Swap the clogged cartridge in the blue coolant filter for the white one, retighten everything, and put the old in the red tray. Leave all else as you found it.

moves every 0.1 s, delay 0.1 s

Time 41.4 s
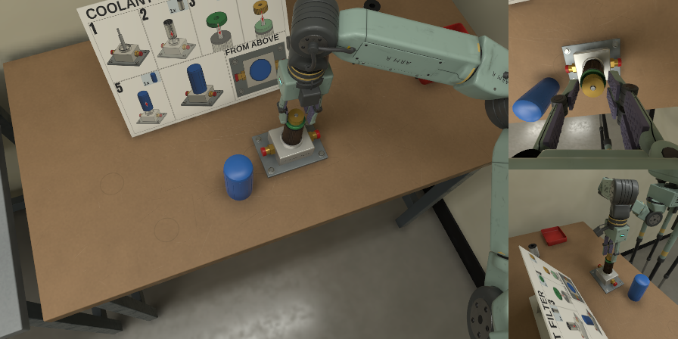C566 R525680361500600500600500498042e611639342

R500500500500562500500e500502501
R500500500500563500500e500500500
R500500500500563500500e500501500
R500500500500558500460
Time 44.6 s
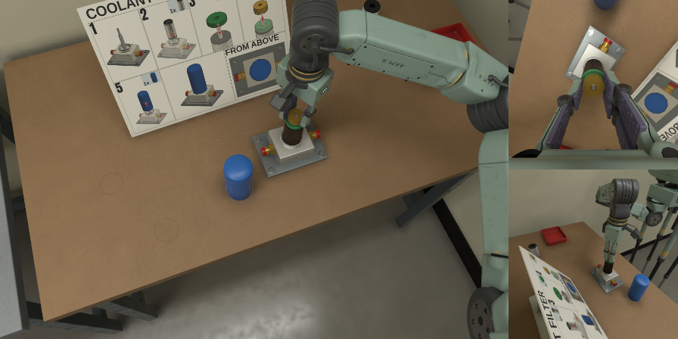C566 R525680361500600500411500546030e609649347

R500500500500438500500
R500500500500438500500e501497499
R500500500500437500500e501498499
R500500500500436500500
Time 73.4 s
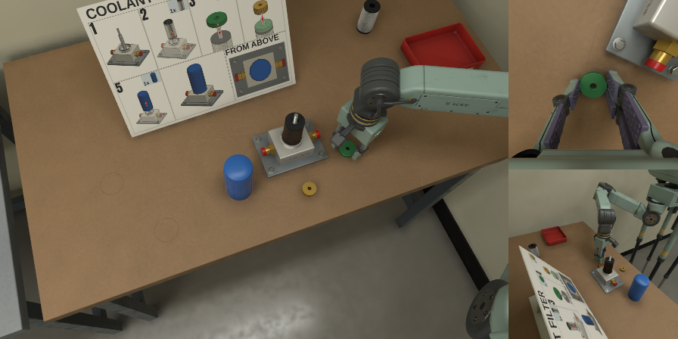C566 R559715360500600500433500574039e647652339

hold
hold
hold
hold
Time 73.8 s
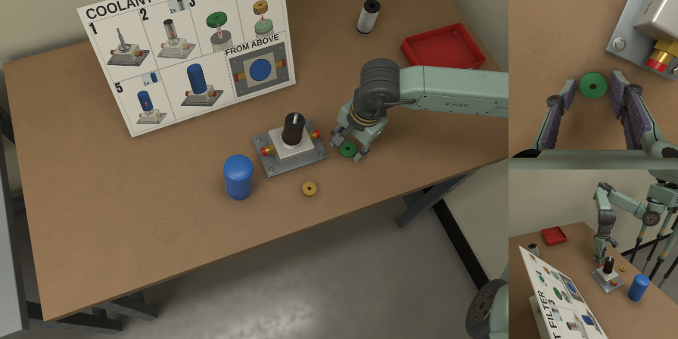C566 R559715360500600500433500574058e647652339

hold
R500494500
R499484500
R495475499503509504510e503492495
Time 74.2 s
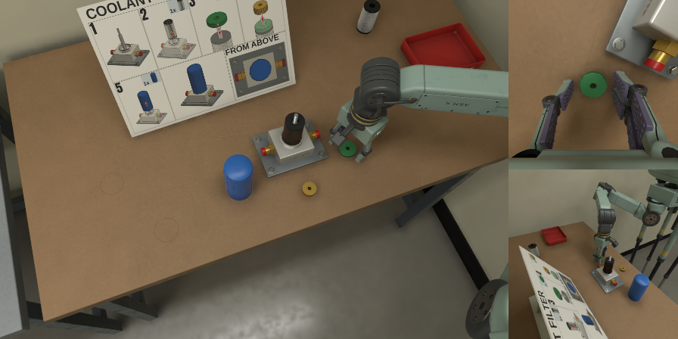C566 R559714360500600500433500574058e647651339

R487473496509524510500e508498495
R481474495511534515500e511496493
R477477493511539519500e510498494
R477480494510539521500e509505497
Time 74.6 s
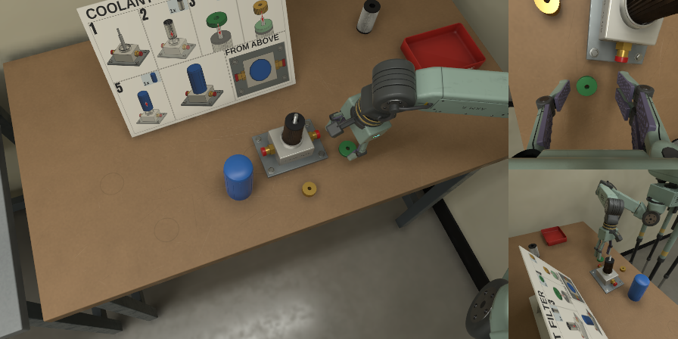C566 R553703358487598514464482591068e649649337

R476480493508539524500
R476480494505538527500
R477480493504536529500
R477480493502535531500e502498498
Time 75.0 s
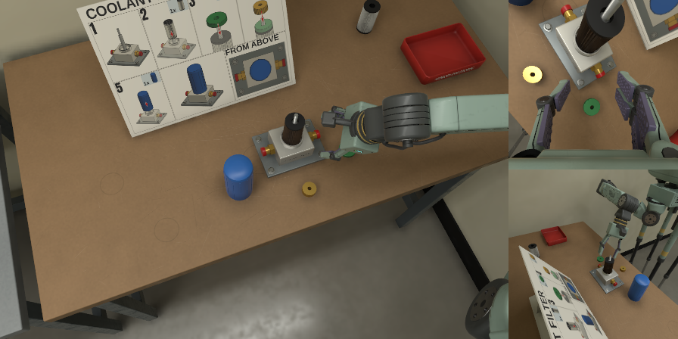C566 R542693355466585540533471590068e653647334

R477481493500532532500
R475487497499528531500
R475497505499521525500
R476508513499513518500
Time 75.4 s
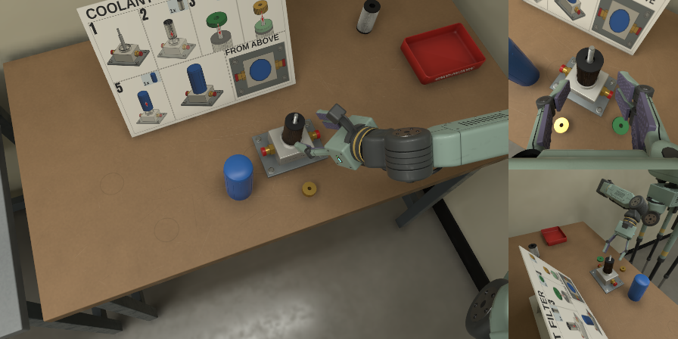C566 R533688354454570554570491571068e651648335

R480517517499506509500
R485519517
R489516514
R494510509500500499460
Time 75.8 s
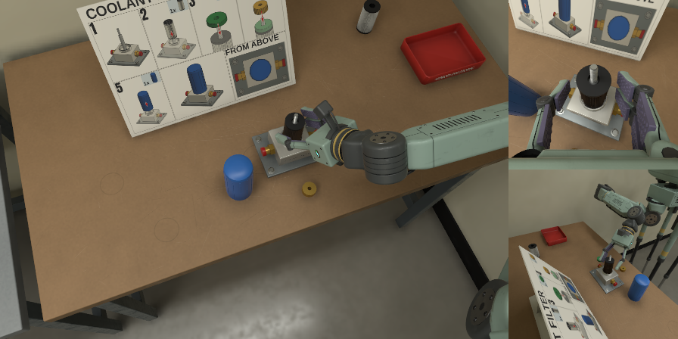C566 R525694360451565558576501565068e645653340

R498505504500500499460
R500501501500500500460
R500500500500500500460
R500500500500500500460
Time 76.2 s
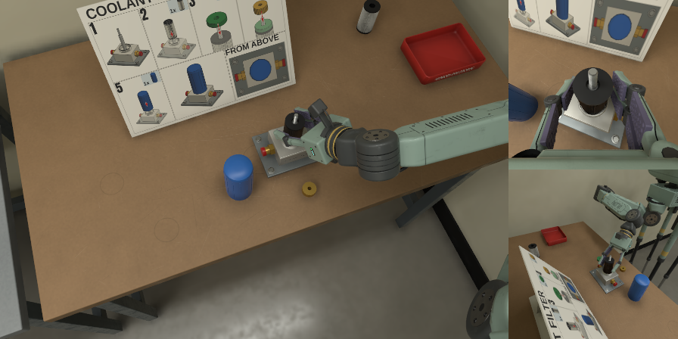C566 R524696362451566558576500565046e644655342

R500500500500500500460
R500500500500500500490
R500500500500500500490
R500500500500500500490
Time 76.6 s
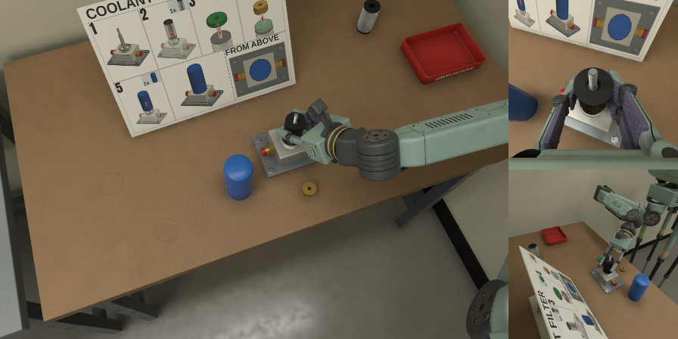C566 R524696362451565558576500565040e643655342

hold
R500495500
R500487500
R500474500
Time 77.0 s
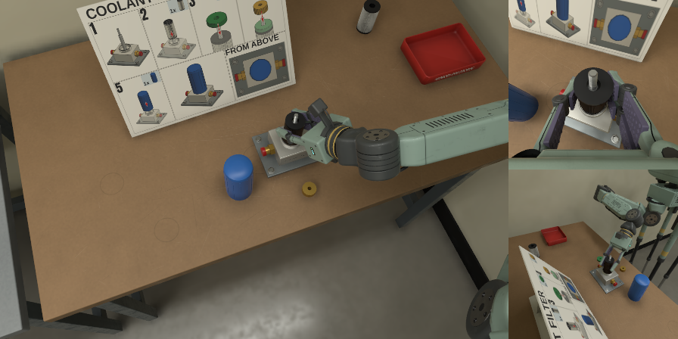C566 R524693362451565558576500565039e644654341

R500461500
R500453500
R500449500e497487496
R500454500e494498502
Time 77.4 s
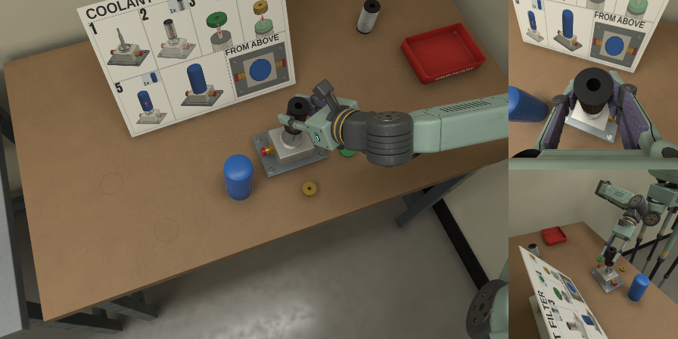C566 R524678362451566558576500565039e644648339

R499464500e494498502
R499479501e496496500
R500490500
hold
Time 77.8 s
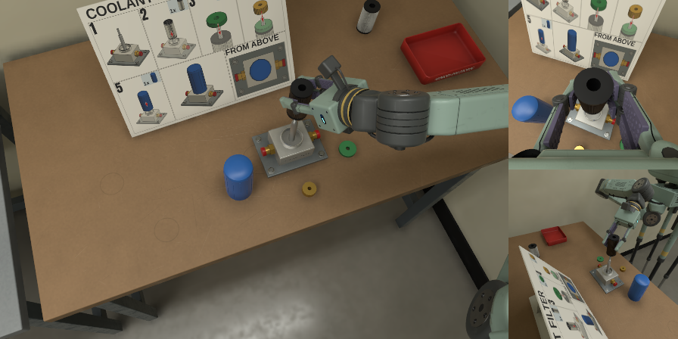C566 R524665362451566558576500565039e641646339

hold
hold
R509500506500502500500
R519500513499504500500
R532500521498506499500
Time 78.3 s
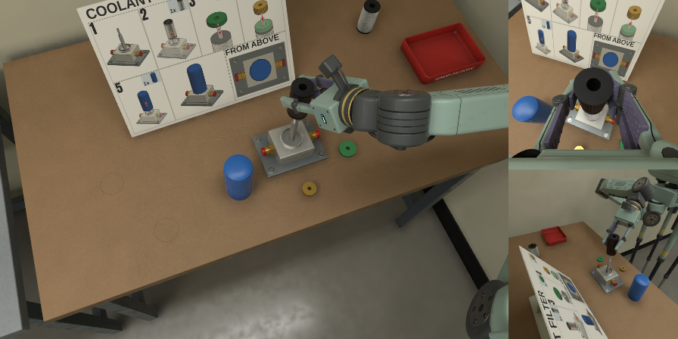C566 R527665363452566559577500563039e644647338

R540500526497508498500
R546500530498510498500
R547501530498511499500
R547501530498511499500
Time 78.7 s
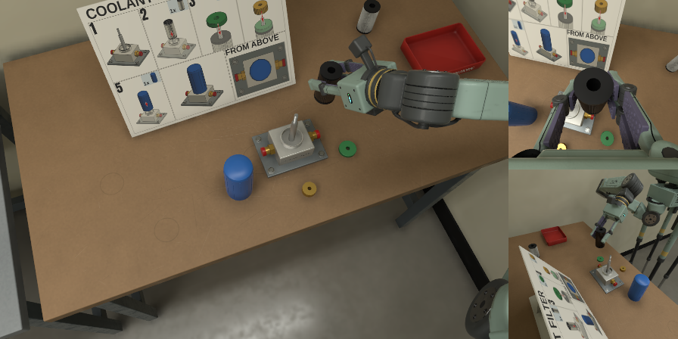C566 R543665374461568562584500554039e656650333

R546501530499510498500
R546504531499510498500
R545507530499511499500
R546510530500511499500
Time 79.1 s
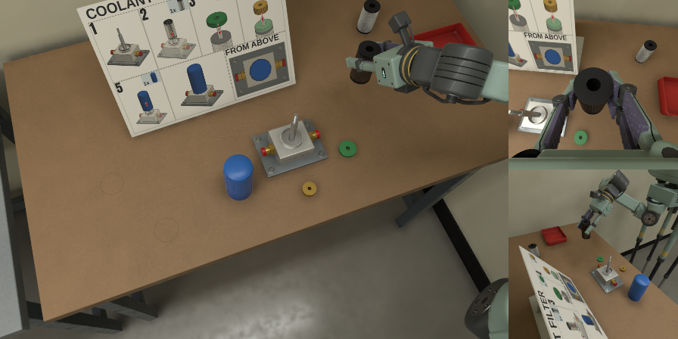C566 R560666385469570564590500543039e663652329

R545512528500511499500
R544515528500511499500
R545518529500511499500
R543520528501510499500
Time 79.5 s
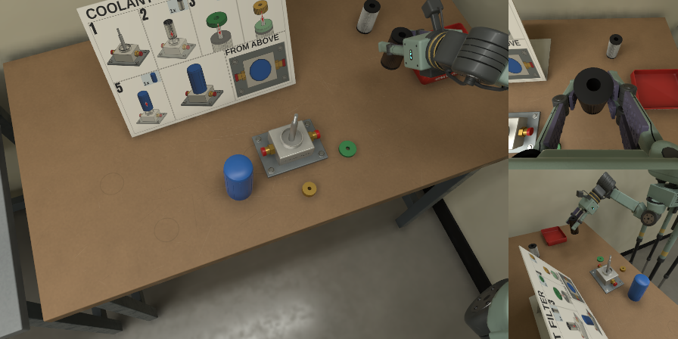C566 R579671397481571568596499528039e671656324

R542521527502510500500
R542522527502511500500
R542522527502511500500
R541521527502510500500
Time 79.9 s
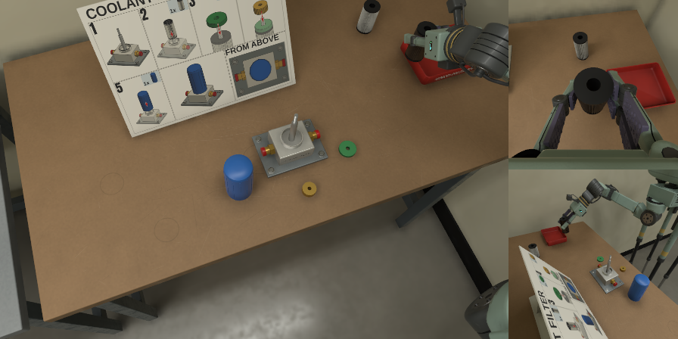C566 R599681410492570571599499512039e677663319

R542522526502510500500
R542522526503510500500
R539520525503509500500
R532516521502507499500
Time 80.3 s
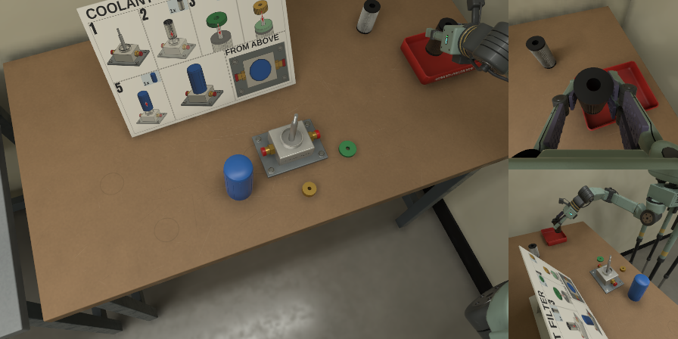C566 R614689420501568574600499499039e680668317

R523512514502505499500
R511505507502503500500
hold
hold
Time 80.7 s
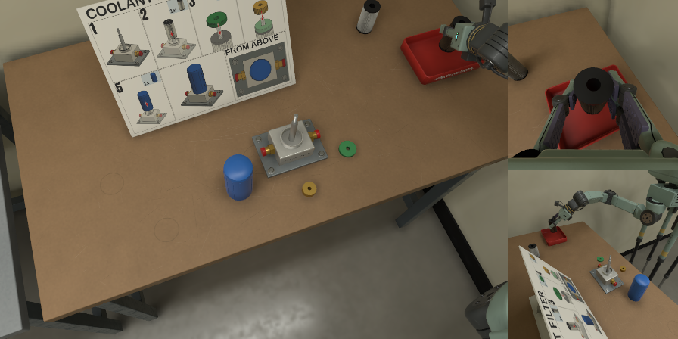C566 R624694426508565575600499491039e681672316

R499500499
R499502500
R500511500
R500521500
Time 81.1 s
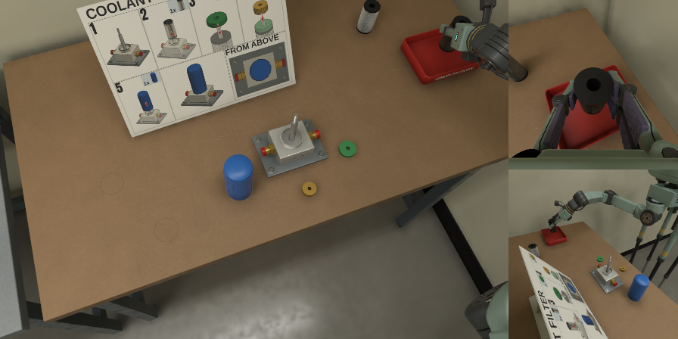C566 R624694426508565575600499491039e681672316

R500530499
R500531499500499500500
R499522499
R500508500
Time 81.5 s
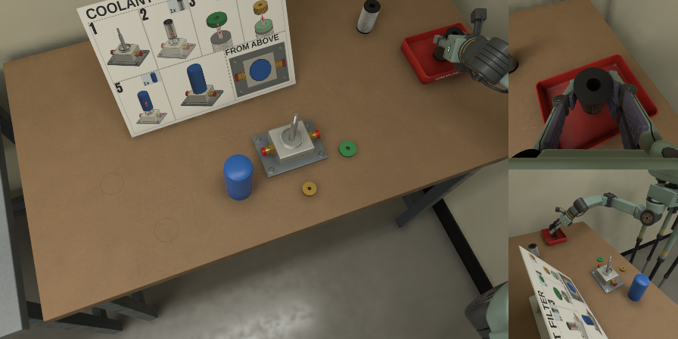C566 R624705426507565575600499492039e682678316

R500502500499500500500
hold
R500502500499500500536
hold
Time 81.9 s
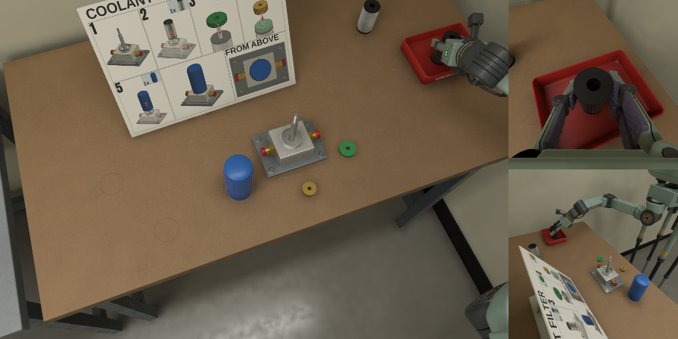C566 R624707426507565575600498492039e682679315

hold
hold
hold
R500499500
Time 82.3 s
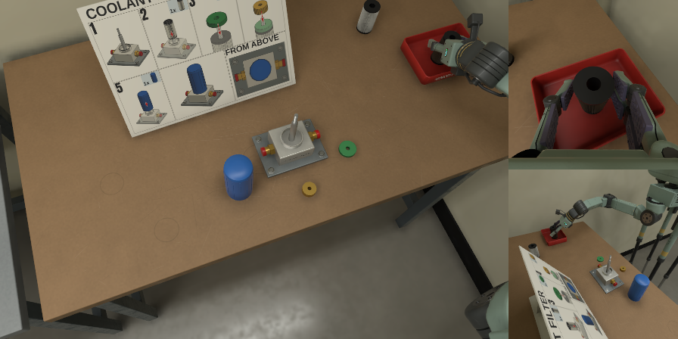C566 R624707426507566575600498492060e682679316

hold
hold
R500499499
R500492495
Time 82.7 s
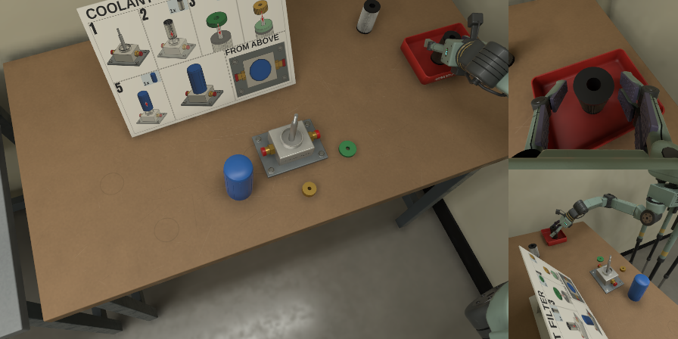C566 R624707426507566575600498492076e682679316

R499483489
R496471482
R491465481500499500500
R479466490500497500500
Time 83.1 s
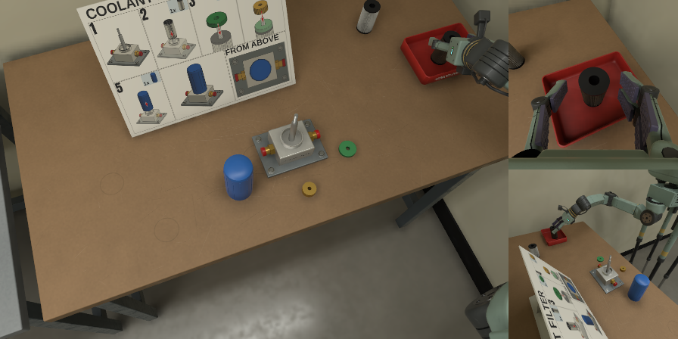C566 R622697420507566575600499493076e683673313

R466473504500495500500
R456483516500493501500
R453491521501492501500
R453497523501492501500
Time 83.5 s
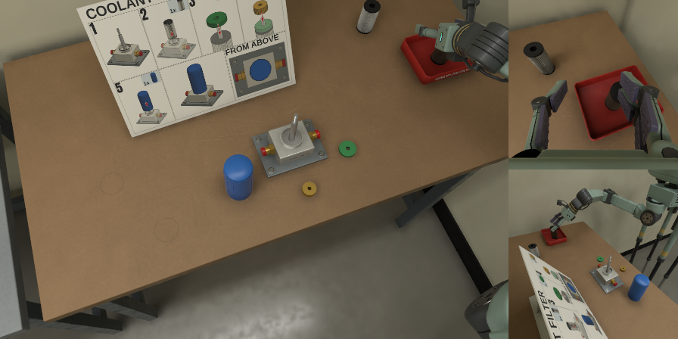C566 R606688424499565576600499502076e675669323

R453501524502492500500
R454506523502492500500
R456509522502493501500
R465509517502494501500
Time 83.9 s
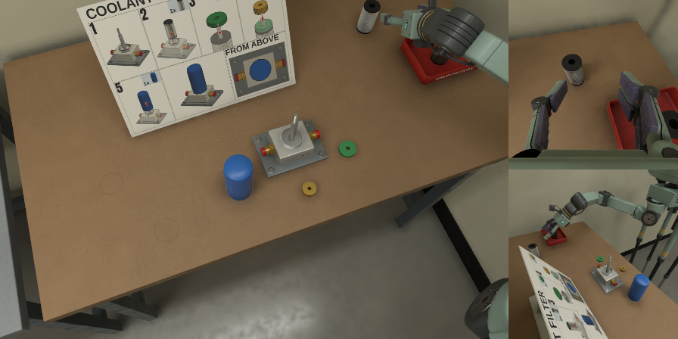C566 R587690434491564576599500512076e663670334

R476507512
R488503506501498500500
R496501502
hold
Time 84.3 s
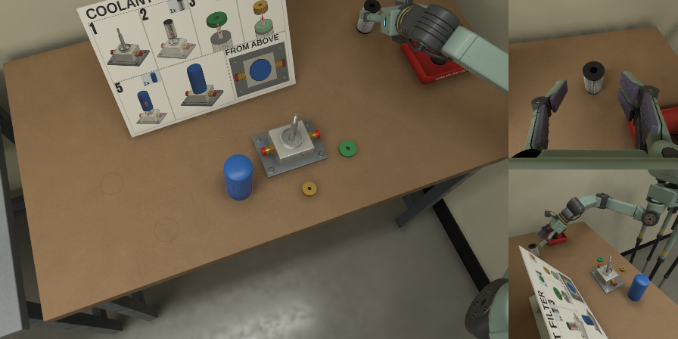C566 R580692437488563576599500516076e659671337

R501500500
R500501501
R499507507
R498515513
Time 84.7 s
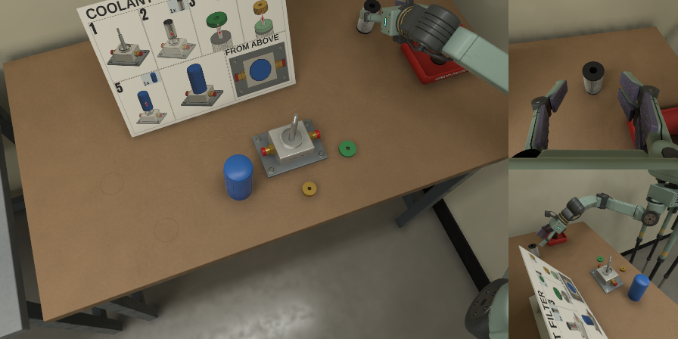C566 R581693438488563577599500516075e658671337

R497522519
R496525521
R497525521
R496522519500500500485
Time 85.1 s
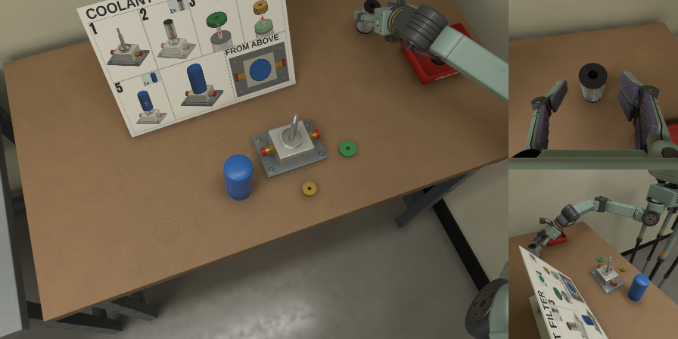C566 R579702446488563576599500516076e654677340

R498517516
R498511513
R499505507
hold
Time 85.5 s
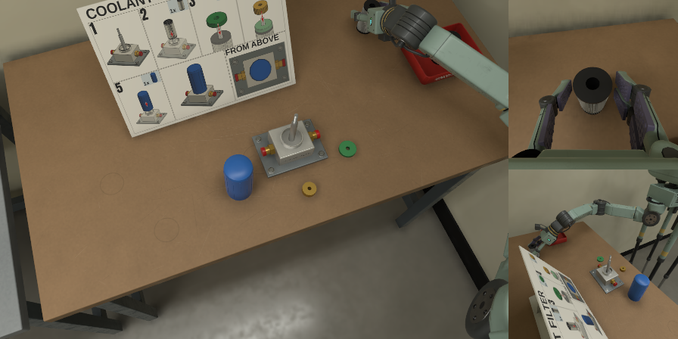C566 R578708452488564576599500516060e651679342

hold
R501500500501500500460
R501501500500500500460
R500501500500500500460
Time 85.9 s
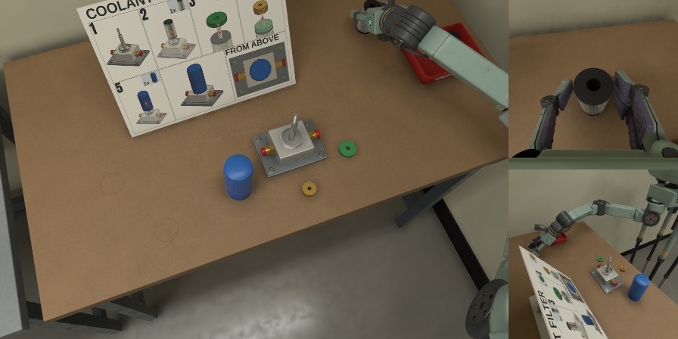C566 R578708452488563577599500516059e650679342

R499500500500500500460
R500500500500500500460
R500500500500500500460
hold
